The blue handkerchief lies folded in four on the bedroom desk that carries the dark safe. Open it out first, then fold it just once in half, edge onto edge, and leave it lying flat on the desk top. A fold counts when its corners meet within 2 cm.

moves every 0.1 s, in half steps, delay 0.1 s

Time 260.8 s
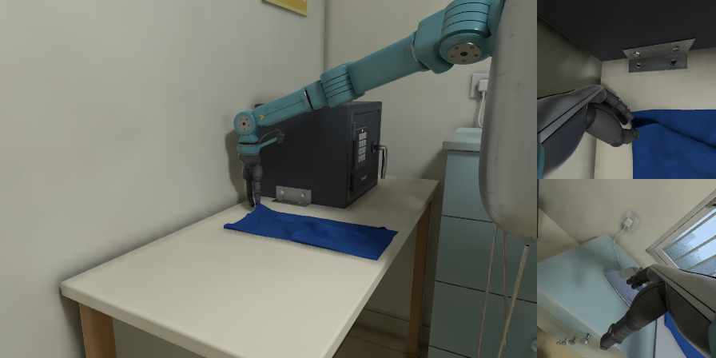C513 R668492490500600500550501586096t515488623i521606624m504606625e723442439 L489576516513582444518443420020t515471625i521436626m504436625e544497494

L503432479519480507500
L499432462520476508500
L492438450520474508500
L488446447519472507500
L491466462512480504500
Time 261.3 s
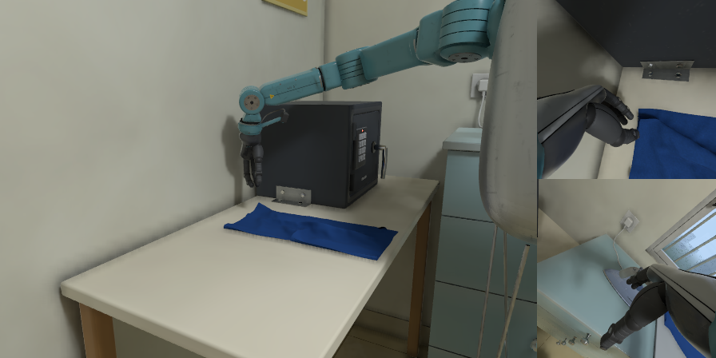C513 R668492490500600499551501586096t515488623i521606624m504606625e723442439 L489560510516590460535457417019t515471625i521436626m504436625e555486504

hold
hold
hold
hold
L511494466496508498500
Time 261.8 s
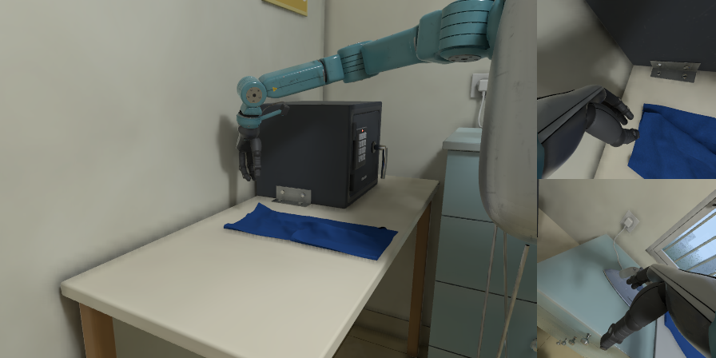C513 R668492490500600499550501586096t515488623i521606624m504606625e723442439 L488556506517593467543463418019t515471625i521436626m504436625e555483505

L524490433493518497500
L530488417493522497500
L530488417493522497500
L531488418493522497500
L531488418491522497500e497496499
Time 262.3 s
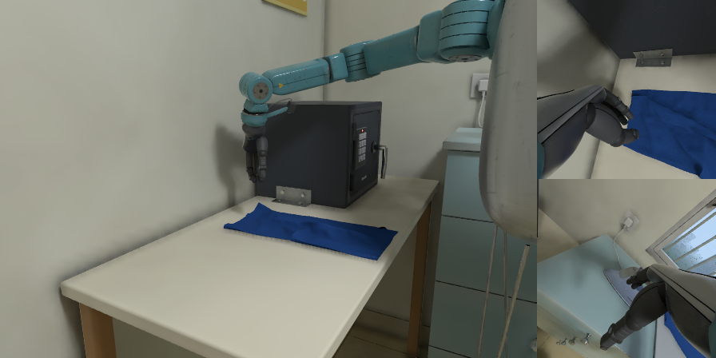C513 R668492490500600500551501586096t515488623i521606624m504606625e723442439 L494554490514591461531459414019t515471625i521436626m504436625e557483506

L532486415491522497500
L529488422492520496500
L520492450495512496500
L507498481497506499500
hold
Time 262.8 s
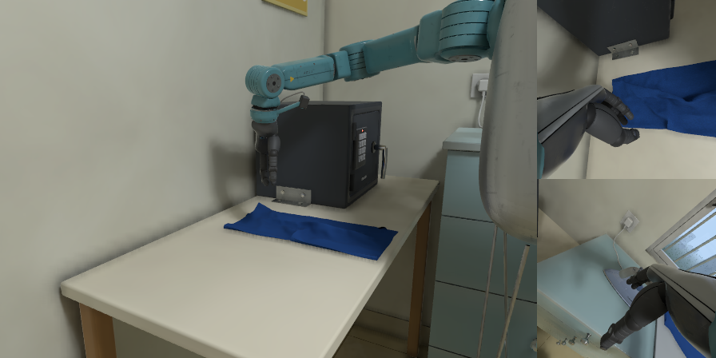C513 R668492489500600500550501586096t515488623i521606624m504606625e723442439 L501551471508588454515453413019t515471625i521436626m504436625e556483505

hold
hold
L530518509512508499500t500501500i500499500m500498500
L557536517524516500500
L574544520529520500500m500499500
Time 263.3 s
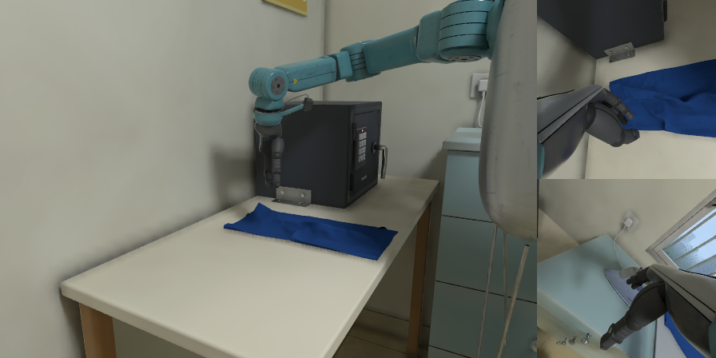C513 R668492490500600500550501586096t515488623i521606624m504606625e723442439 L504553472506591458511458410021t515471625i521435626m504435625e557483506

L572544521529520500500
L572546521530522501500
L570546521530520501500
L560548517528518498500
L548550513527518496500
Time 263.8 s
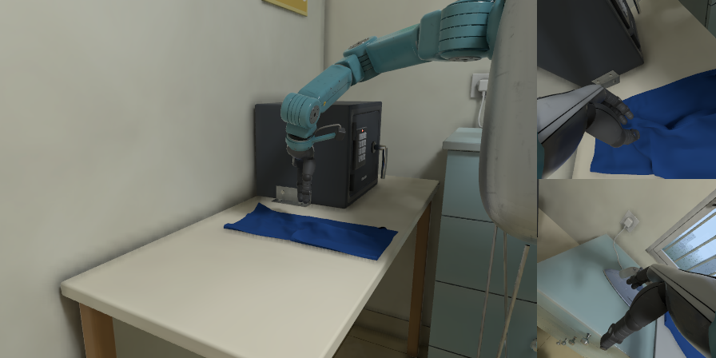C513 R668492490500600500550501586096t515488623i521606624m504606625e723442439 L523565478499598483494483402022t515471625i521435626m504434625e561482508

L538552510527518496500
L533550506524514496500
L519532504515508497500
hold
L501500502
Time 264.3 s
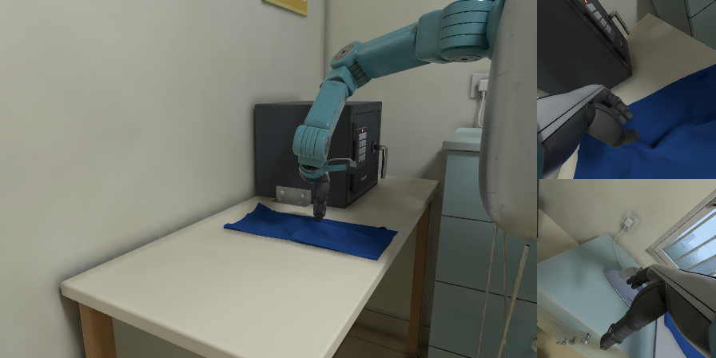C513 R668492490500600500550501586096t515488623i521606624m504606625e723442439 L531576481501600501483501401022t515471625i521435626m504434625e552486503

hold
hold
L500510500
L501518502498502501500
L501522502
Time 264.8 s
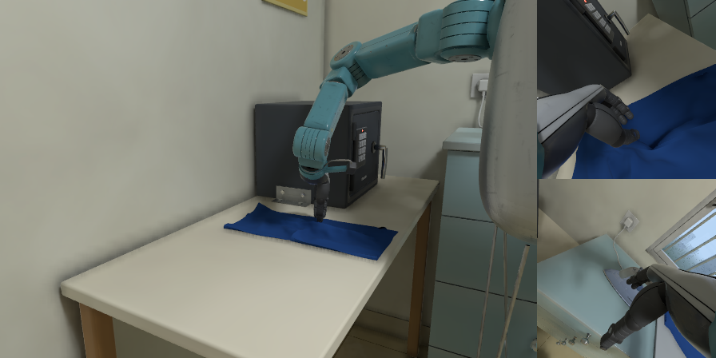C513 R668492490500600500550501586096t515488623i521606624m504606625e723442439 L531577481501600501483501402022t515471625i521435626m504434625e552486503

L501520502
L500512500499500503500
hold
hold
hold
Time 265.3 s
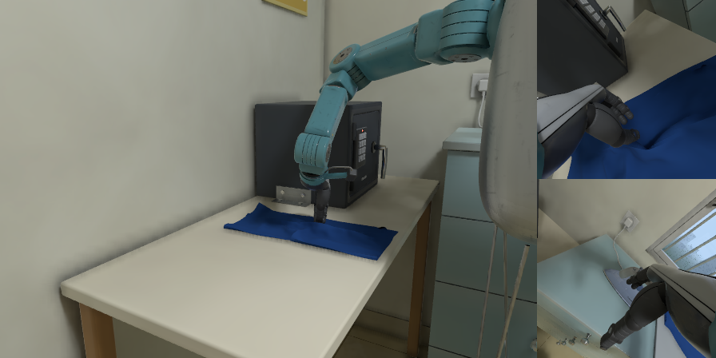C513 R668492490500600500550501586096t515488623i521606624m504606625e723442439 L531580481499600500482500402022t515471625i521435626m504434625e552487502

L500502500
hold
L500502500
L500502500
hold
L500502500
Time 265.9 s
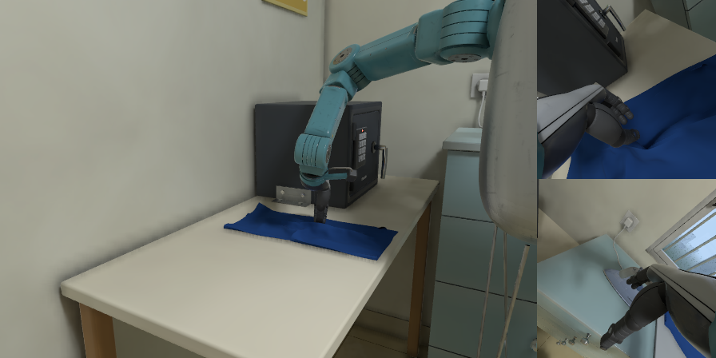C513 R668492490500600500550501586096t515488623i521606624m504606625e723442439 L531581481499600500482500402022t515471625i521435626m504434625e552488502

L500504500
hold
hold
hold
hold
L500502500i500499500
L500504500
hold
Lt500501500i500499500
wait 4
L500504500502500499500
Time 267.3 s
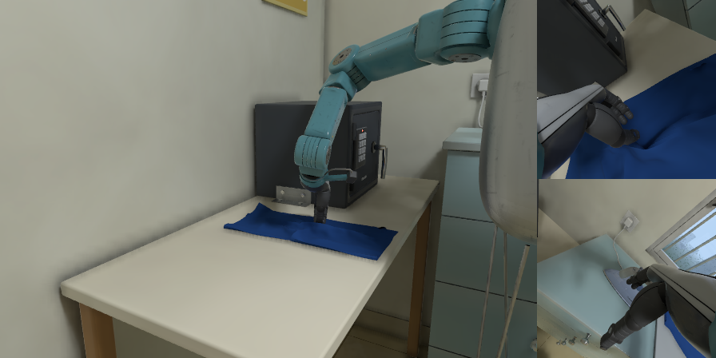C513 R668492490500600500550501586096t515488623i521606624m504606625e723442439 L531582481499600500482500402022t515472625i521435625m504435625e551488502

hold
Lt501501500
hold
hold
Lt501502500m501500500
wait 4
Lt500501500m499499500
L500504500
hold
hold
Lt500498500i500501500m500501500
Lt500494499i500504499m500502499
Lt501490498i500506498m500503499
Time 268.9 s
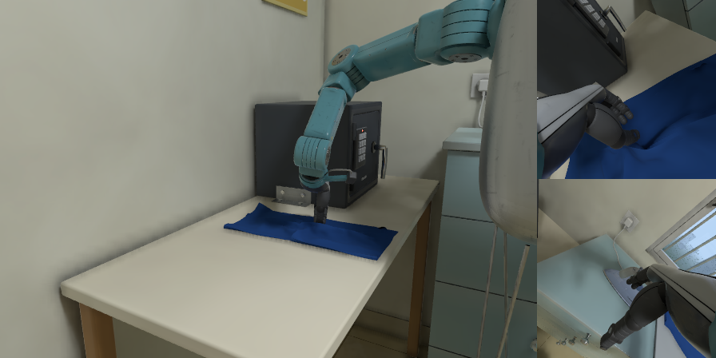C513 R668492490500600500550501586096t515488623i521606624m504606625e723442439 L531582481500600501482501402021t515471624i521435625m504435625e551488501

L500504500500500500500m500503499
Lt500497499i500502500
Lt500501501i500500501m500500501
Lt499504501i500499501
hold
Lm500500501
Lt500502501e479480490
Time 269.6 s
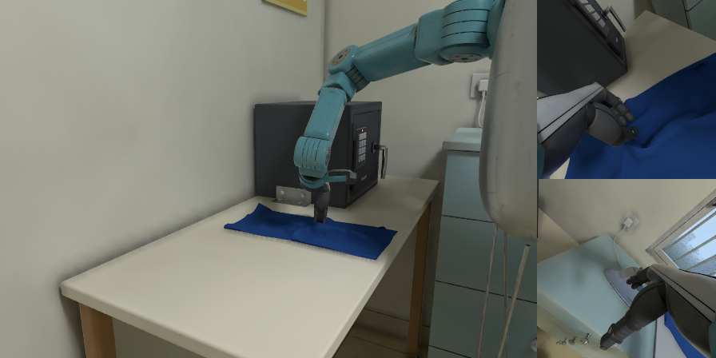C513 R668492490500600500550501586096t515488623i521606624m504606625e723442439 L531582481500600502482501402012t515466623i521440624m504438625e550488501

Lt500500501
Lt500496499i500502500m500501500
Lt501492498i500505499m500503499
hold
L499504498500500500500
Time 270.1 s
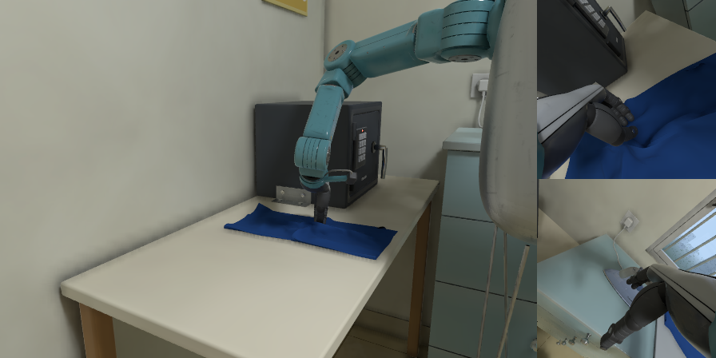C513 R668492490500600500550501586096t515488623i521606624m504606625e723442439 L531582482500600502482502402008t516464623i521442624m504439624e548486500

Lt500497499i500502499m500501500
Lm500501500
Lt500498500i500502500
Lm500501500
hold
L500498500t500498499i500502499m500502500
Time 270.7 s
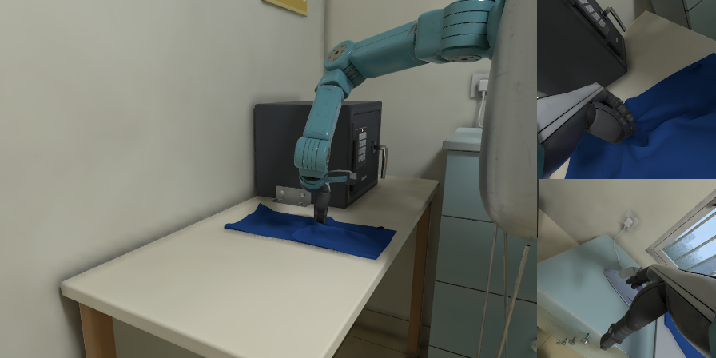C513 R668492490500600500550501586096t515488623i521606624m504606625e723442439 L531582481500600502482502402001t516459622i521445624m504442624e548486500

L499486503497500499500t500497499
L500474507496498501500
L501466509496496501500
L500466507496498501500
L499478506i500503500
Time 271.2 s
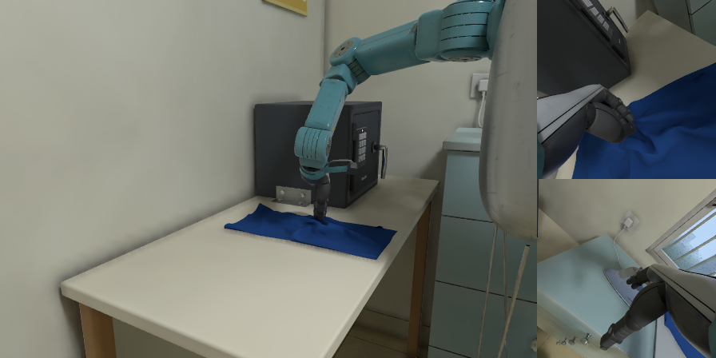C513 R668492490500600500550501586096t515488623i521606624m504606625e723442439 L531576483500600499483499401000t516458622i521445623m504444624e552483503

L499492503
hold
Lt500497499i499503499m500501500
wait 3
L504482502497498502500
L509466506494496502500
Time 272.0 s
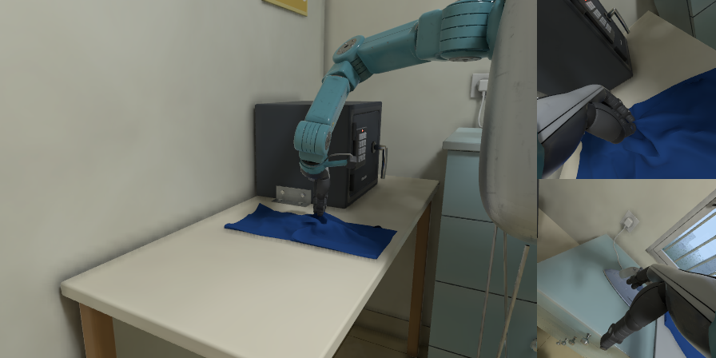C513 R668492490500600500550501586096t515488623i521606624m504606625e723442439 L531575483500600498483498401000t515458622i521445624m504445624e554482504

L516468516494496502500
L520484518496498501500
L520508518500502500500
L517526515
L514534510504502499500
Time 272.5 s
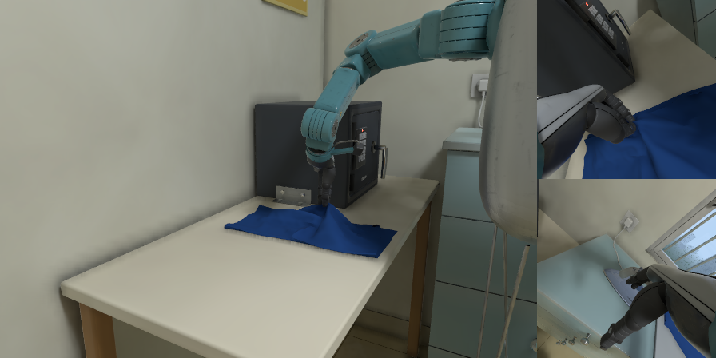C513 R668492490500600500550501586096t515488623i521606624m504606625e723442439 L535570486499600494485494401000t515459622i521445624m504445624e562479508

L510534508506502498500
L509536506506502498500
L509534506506502498500
L505522504504502499500
Le502510499
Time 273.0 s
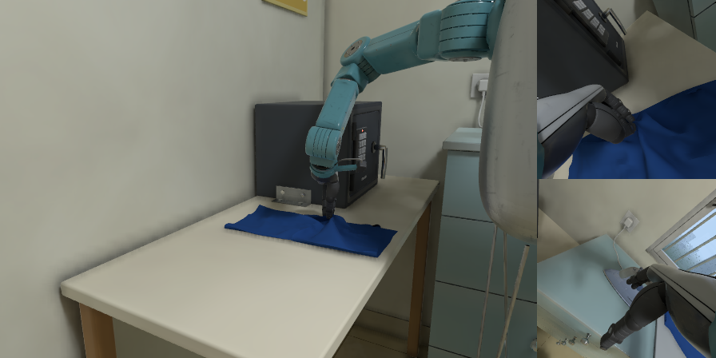C513 R668492490500600500550501586096t515488623i521606624m504606625e723442439 L538579489500600499483499401000t515459622i521445624m504445624e559483507

hold
hold
hold
Lt500498500i500502499m500499500
Lt500505501i500496500m500495501
Lt500513502i501489501m500490501
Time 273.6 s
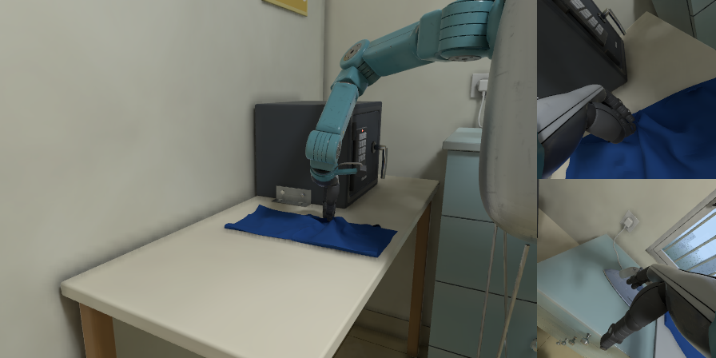C513 R668492490500600500550501586096t515488623i521606624m504606625e723442439 L538580489500600500483500402000t515459622i521445624m504444624e559484507

Lt500515502i501488501m500489501
hold
hold
hold
hold
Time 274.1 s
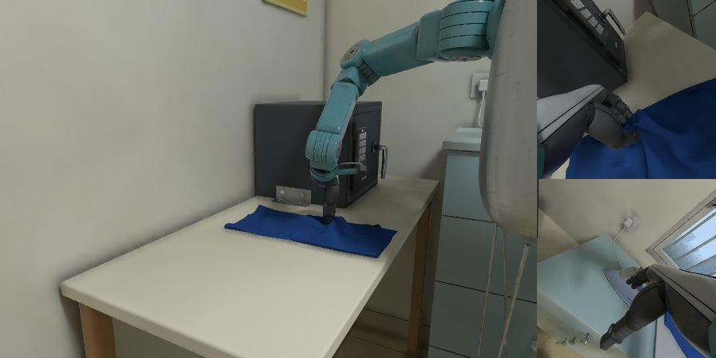C513 R668492490500600500550501586096t515488623i521606624m504606625e723442439 L538580489500600500483500402026t515474624i522433625m504432625e559484507

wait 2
L500474500496500501500
L497450499491496501500
L491446497487488502500
L483454492484480498500
L475462488483474497500
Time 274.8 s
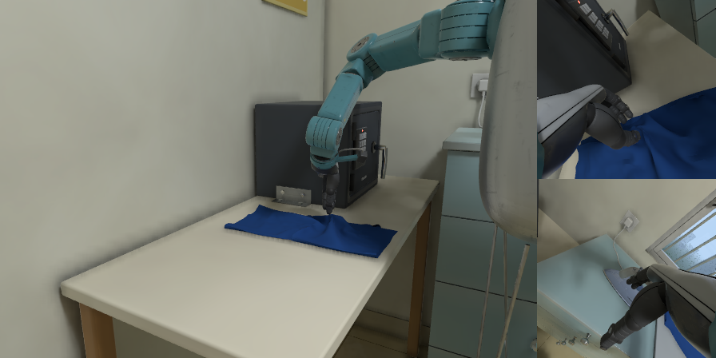C513 R668492490500600500550501586096t515488623i521606624m504606625e723442439 L537572488499600494486494401026t515474624i522433625m504432625e565480509

L471466486483470497500
L472468483482468498500
L472468483482470498500
L470468484483470497500
L470468484483470497500
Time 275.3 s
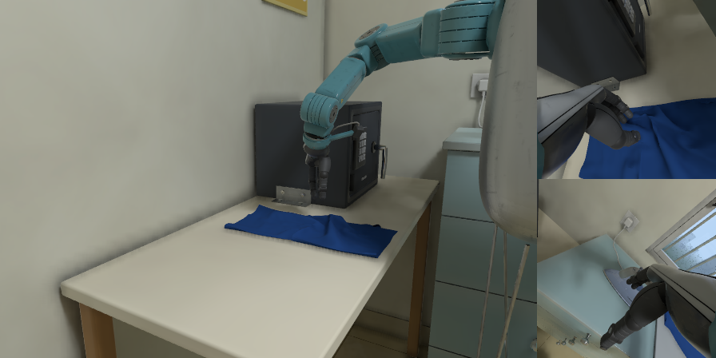C513 R668492490500600500550501586096t515488623i521606624m504606625e723442439 L530563484505598479511479403026t515474624i522433625m504432625e569474511

L470468484482470498500
L471468486482470498500
L471468486482470498500
L473470485483472497500
L480480489490482500500
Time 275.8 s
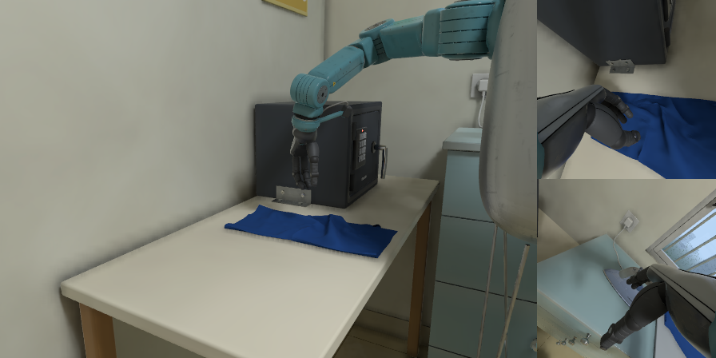C513 R668492490500600500550501586096t515488623i521606624m504606625e723442439 L523555479515593467536463414026t515474624i522433625m504432625e571471511

hold
hold
L500500500500500500500
hold
L484506516503500501500t500505500i500495500m500495500
L459516542511502505500
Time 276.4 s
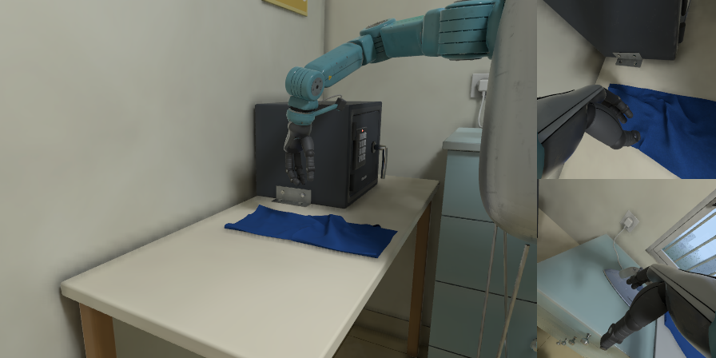C513 R668492490500600500550501586096t515488623i521606624m504606625e723442439 L521552478519591464542460419026t515474624i522433625m504432625e571470511

L436522563516504509500e463502489
L428524568518504509500m500499500
L429526570518502509500
L432528568518502509500
L439534563521504510500
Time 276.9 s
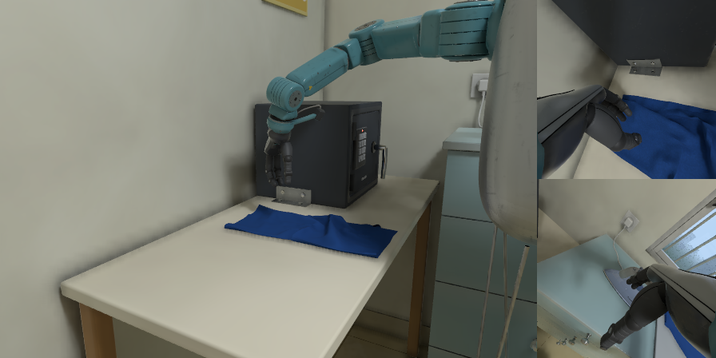C513 R668492490500600500550501586096t515488623i521606624m504606625e723442439 L506557493513596475542472414036t515479624i522428625m504427625e563472509

L452538554522508511500
L462542547522510511500
L465546545521510510500
L473538535517506508500
hold
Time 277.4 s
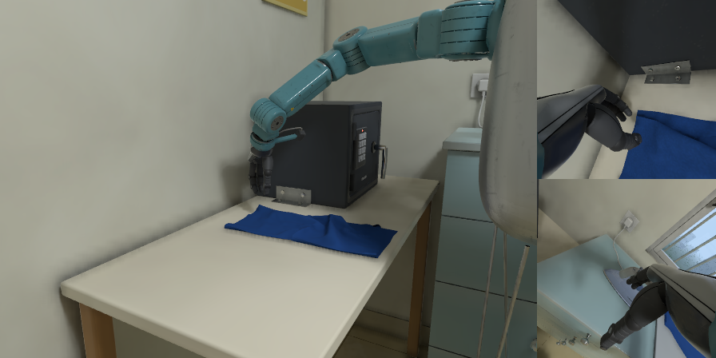C513 R668492490500600500550501586096t515488623i521606624m504606625e723442439 L493568508504600493538492408036t515479624i522428625m504427625e552477504

L498504504
hold
hold
L496518508504506502500t500497500i500501500m500503500
L494534516508512504500t500496500i500504500m500504500
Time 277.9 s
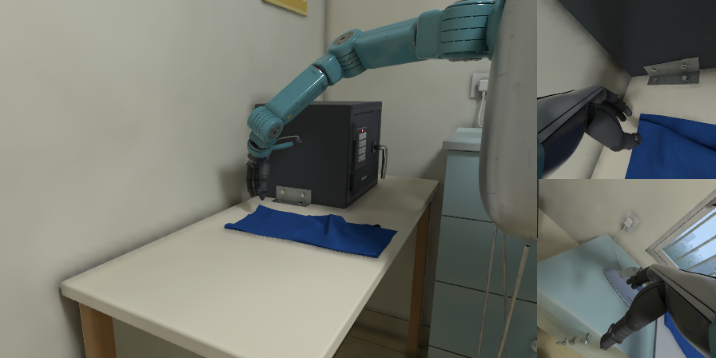C513 R668492490500600500550501586096t515488623i521606624m504606625e723442439 L491570510502600496537496407036t515479624i522428625m504427625e550478502

L493540514508512504500e470516477
L495536511507508503500i499500500m500501500
L498530504t500494499i499502500m500502500
L499526503t500499500i499500500m500501500
L501516502t500496500i500503500m500502500
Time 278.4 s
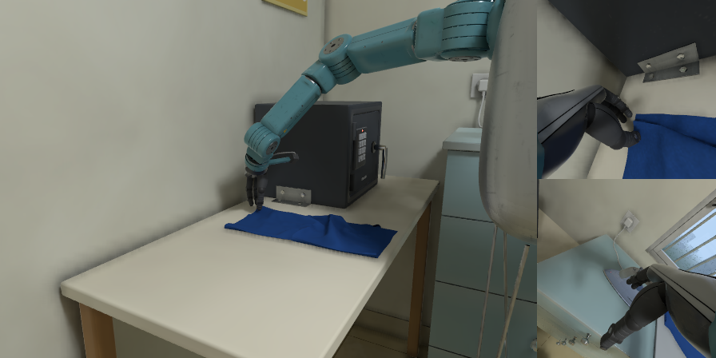C513 R668492490500600500550501586096t515488623i521606624m504606625e723442439 L490579513499600502530502405028t515474624i521430625m504431625e544483498

L500506500t500503500i501500500m500499500
Lt500502500m500499500
hold
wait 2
L502500499t500496500i500504500m500505500
L502500496
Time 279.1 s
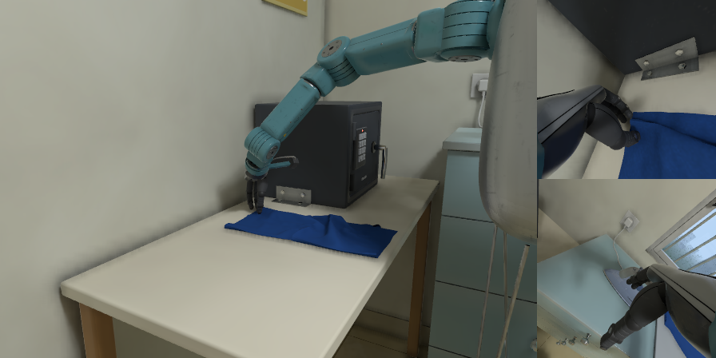C513 R668492490500600500550501586096t515488623i521606624m504606625e723442439 L490581513499600502530502405027t515474624i522432625m504431625e543484497

Lm500505500
L499500496t500497500i500504500m500505500
L501500494t500497500m500505500
Lt500497500i500504500m500505500
L502500496t500497500i500504500m500505500
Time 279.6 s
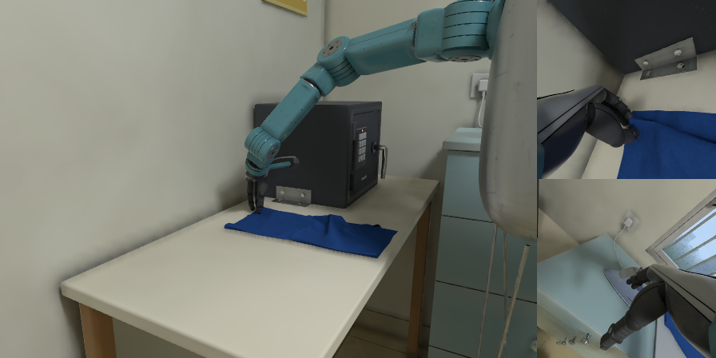C513 R668492490500600500550501586096t515488623i521606624m504606625e723442439 L490581512499600502530502405016t515469624i522437625m504439625e543484497

Lt500497500i500504500m500505500
L501500497t500497500i500504500m500505500
L501500497t500497500i500504500m500505500
L501500497t499496500i500504500m500505500
L501500497i500505500m500505500
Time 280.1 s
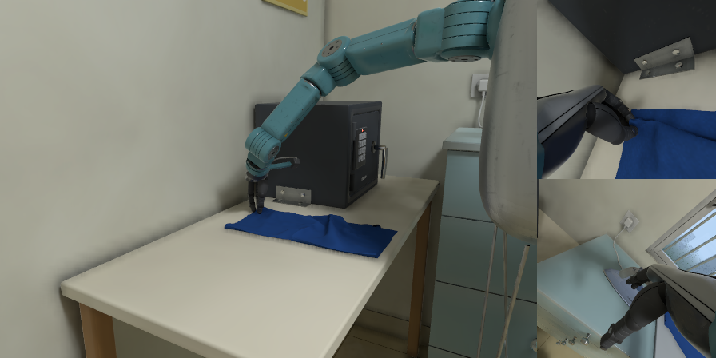C513 R668492490500600500550501586096t515488623i521606624m504606625e723442439 L491581511499600502530502405005t516465624i522443625m504447625e543483497

Lt500496500i500505500m500505500
Lt500496500i500505500
Lt500496500i500505499
Lt500495500i499506498
Lt500494499
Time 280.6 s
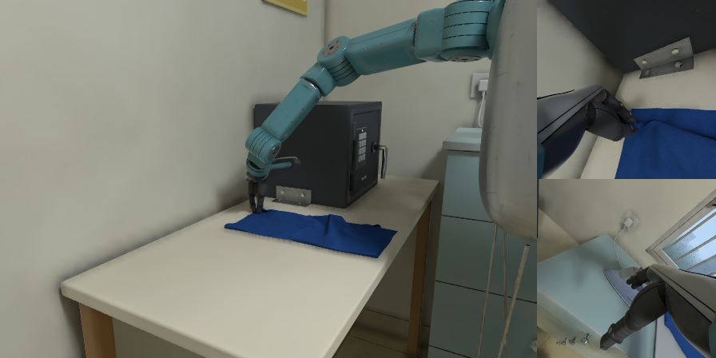C513 R668492490500600500550501586096t515488623i521606624m504606625e723442439 L491581511499600502530502405000t515462625i522449626m504453626e543483497

Lt501495499i499502499m500501499
Lt501492497i499505498m500503498
Lt502489496i499508497m501504498
L499492503492502498500t502487495i499510496
L499476506478502493500
L500464507469500490500
L497458507466500489500
